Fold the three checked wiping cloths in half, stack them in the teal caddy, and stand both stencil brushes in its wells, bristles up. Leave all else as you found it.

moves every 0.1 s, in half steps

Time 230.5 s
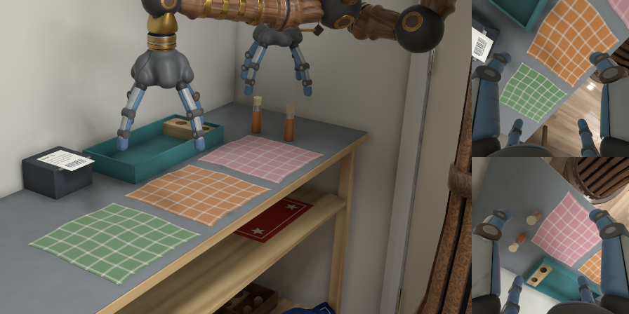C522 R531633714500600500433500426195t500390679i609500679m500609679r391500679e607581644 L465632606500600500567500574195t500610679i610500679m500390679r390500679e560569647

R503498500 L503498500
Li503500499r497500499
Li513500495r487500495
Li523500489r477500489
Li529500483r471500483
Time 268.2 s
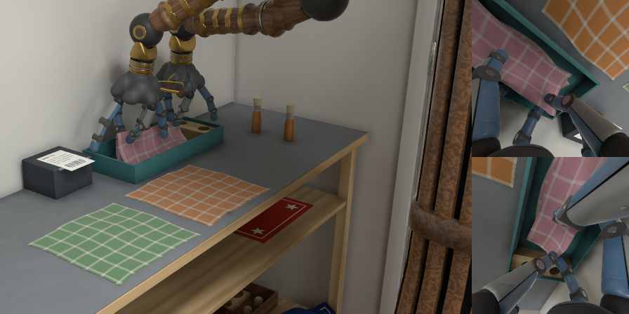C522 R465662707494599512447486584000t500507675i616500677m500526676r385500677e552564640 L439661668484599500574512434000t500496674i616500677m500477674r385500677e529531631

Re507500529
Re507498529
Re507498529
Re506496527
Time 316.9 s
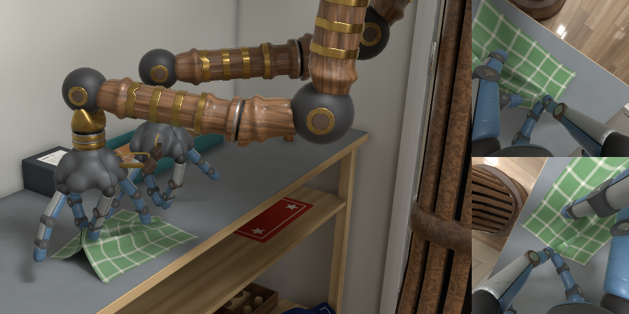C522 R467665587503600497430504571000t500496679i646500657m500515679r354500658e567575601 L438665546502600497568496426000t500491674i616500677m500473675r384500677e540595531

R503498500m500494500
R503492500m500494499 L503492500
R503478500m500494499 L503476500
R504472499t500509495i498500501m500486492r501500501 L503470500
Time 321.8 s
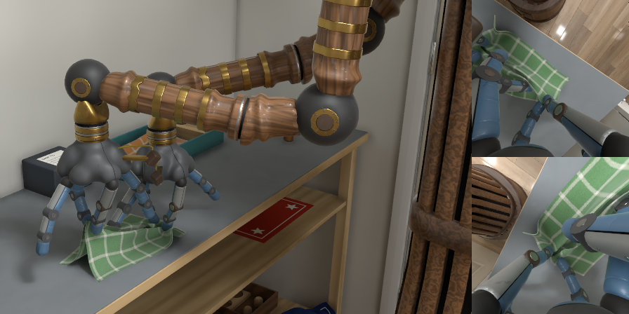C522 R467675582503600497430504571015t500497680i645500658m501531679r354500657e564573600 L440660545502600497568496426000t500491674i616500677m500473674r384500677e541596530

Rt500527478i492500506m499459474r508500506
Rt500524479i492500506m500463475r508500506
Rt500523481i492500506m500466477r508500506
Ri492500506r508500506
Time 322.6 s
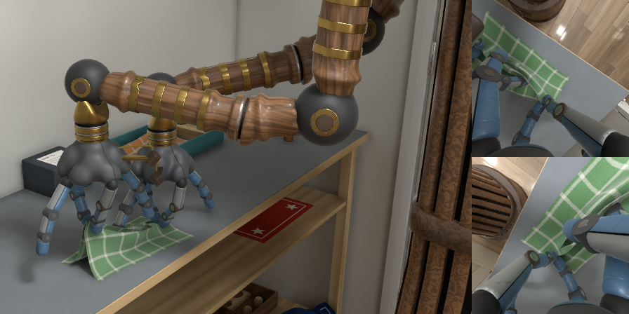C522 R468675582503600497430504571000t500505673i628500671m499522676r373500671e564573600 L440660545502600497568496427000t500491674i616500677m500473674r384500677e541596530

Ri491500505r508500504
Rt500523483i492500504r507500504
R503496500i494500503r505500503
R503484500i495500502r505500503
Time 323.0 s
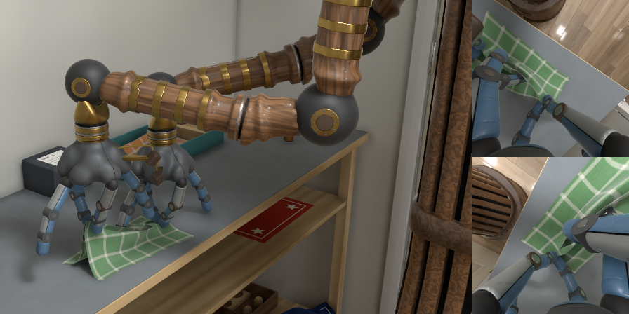C522 R468675582503600497430504571000t500506674i619500675m499523677r381500675e564573600 L440660545502600497568496426000t500491674i616500677m500473674r384500677e541596530

R503470500t500523483m501461472
R503456500
R503448500t500523483 L503496500
R503448500t500524483m501460471
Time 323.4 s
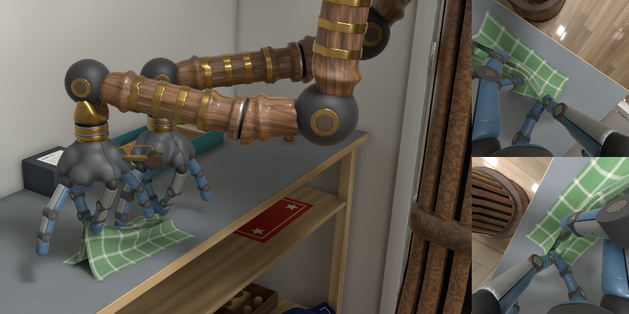C522 R468667582503600497430504571000t500507675i616500677m499524678r385500677e567575600 L440660545502600497568496426000t500491674i616500677m500473674r384500677e541596530

R503452500
R503470500t500524482
hold
R503498500t500523482m500464473
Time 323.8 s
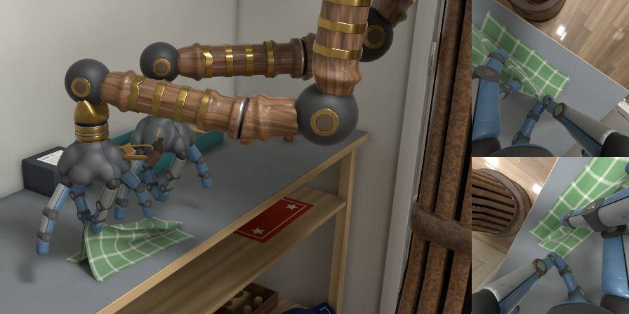C522 R468660582503600497430504571000t500508675i616500677m500520676r385500677e568576600 L440660545502600497568496426000t500491674i616500677m500473674r384500677e541596530

hold
Rt500490505i530500481m500500503r469500480
Rt500488505
Rt500487503m500499502
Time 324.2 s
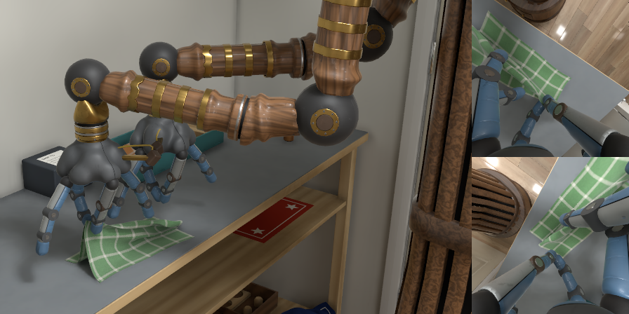C522 R468660582503600497430504571000t500502678i637500665m500520678r362500664e568576600 L440660545502600497568496427000t500491674i616500677m500473674r384500677e541596530

Ri509500493m500496501r492500493
Rt500489502i504500496m500507500r495500495
Rt500489501i503500497
Rt500489501i503500497m500508500r499500498
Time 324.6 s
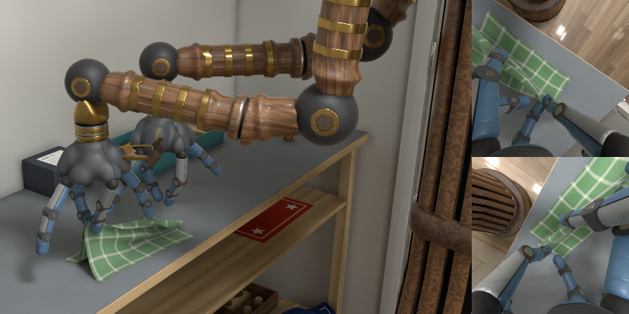C522 R468660582503600497430504571015t500488680i646500657m500523679r352500656e568576600 L440660545502600497568496426000t500491674i616500677m500473674r384500677e541596530

Rt500489500i500500499m500508500r501500500
Rt500489499m500508499r503500502
Rt500489499i498500501m500508499r505500504
Rt500489498i495500503m500508499r505500503
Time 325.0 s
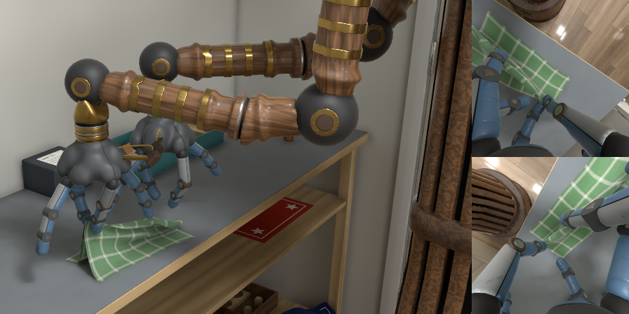C522 R468660582503600497430504571035t500477679i646500656m500531678r355500657e568576600 L440660545502600497568496426000t500491674i616500677m500473674r384500677e541596530

Rt500488498i495500503m500510500r505500503
Rt500486499i496500503m500511500
Rt500482501m500512501
Rt500479502m500513501
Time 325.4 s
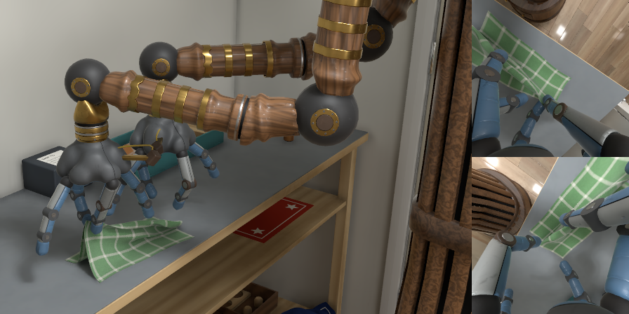C522 R468660582503600497430504571066t500458678i641500660m500544678r361500661e568576600 L440660545502600497568496426000t500491674i616500677m500473674r384500677e541596530

Rt500482501m500511501
hold
R501500499
R500512494496506504500
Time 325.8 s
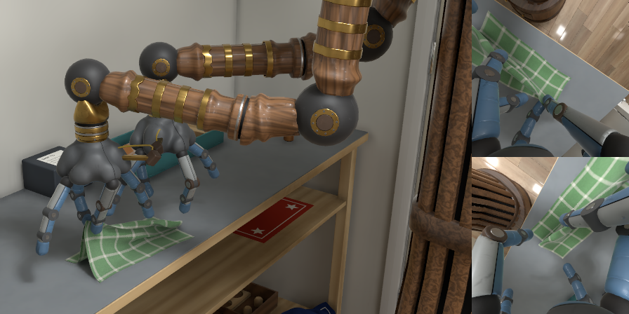C522 R468660582503600497430504571094t500440679i640500661m500554679r361500661e568576600 L440660545502600497568496426000t500491674i616500677m500473674r384500677e541596530

R499526487493514507500 L504498499
R501538486493514507500 L507498499
R500544489494510505500 L507496499
R502542496 L504498499
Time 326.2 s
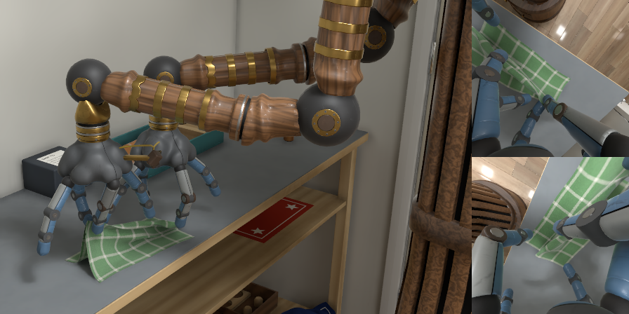C522 R467668579499600492437505577095t500440679i640500661m500555679r361500661e569576600 L440660544502600497568496427000t500491674i616500677m500473674r384500677e542596529

R503532500499502501500
R501522501
R501516501
R495510507 L501496501
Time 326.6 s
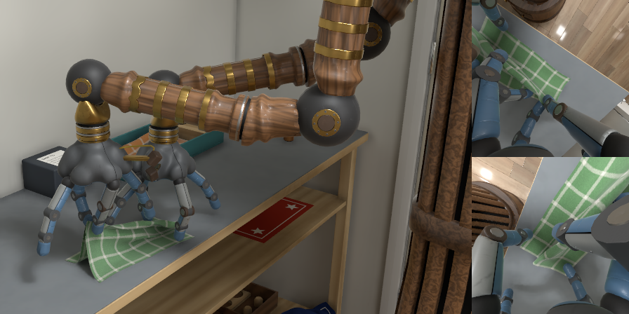C522 R467674579499600492437506578095t500440679i640500661m500555679r361500661e567575600 L440660544502600497568496426000t500491674i616500677m500473674r384500677e542596529

R488504514 L500496503
R481502518 L496498504
R477500522 L494500505
R475500523 L494498505
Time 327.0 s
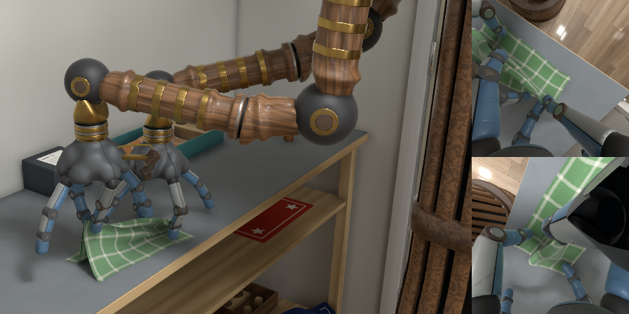C522 R462675583498600492437505578090t500440679i640500661m500550677r361500661e562572601 L439660545502600497568496426000t500491674i616500677m500473674r384500677e540596530

R477500522 L496498504
R478498523 L497498503
R477498522 L498498504t500478484i499500500m500531481r501500501
R477500522 L497498506t500481486m500527484
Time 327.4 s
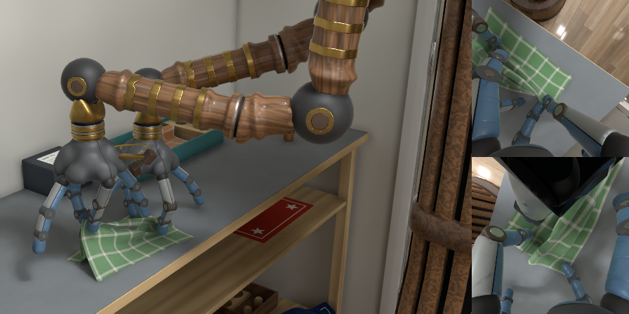C522 R457675587498600492437505578089t500440679i640500661m500549677r361500661e555566604 L438660546503600497568496427000t500491674i615500677m500473675r384500677e539595532

R477498522 L494498505t500487492i497500501m500520490r504500502
R478496523 L494498505t500493496i496500502m500512495r505500502
R481492521 L496496504t500494496i499500501r502500500
R490476512 L500496503t500493496i501500500r499500499
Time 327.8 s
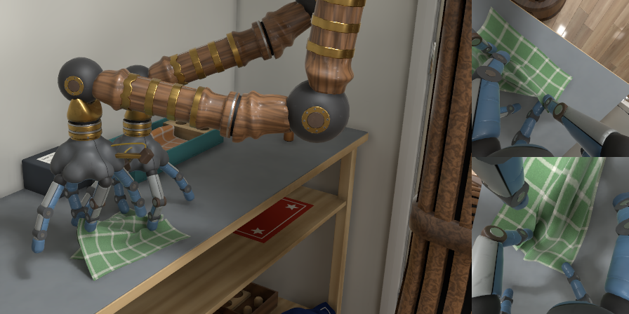C522 R451675592498600492437505578091t500440679i640500661m500551678r361500661e545558607 L436660547502600497568496427000t500493675i612500679m500473675r389500679e538595533

R503458503 Lt500492495i503500499m500514494r497500499
R520450492503496500500 Lt500491494m500514493r497500499
R533452486506490497500 Lt500490493m500515492
R542460480506486495500 L503498500t500489493i501500499m500516492
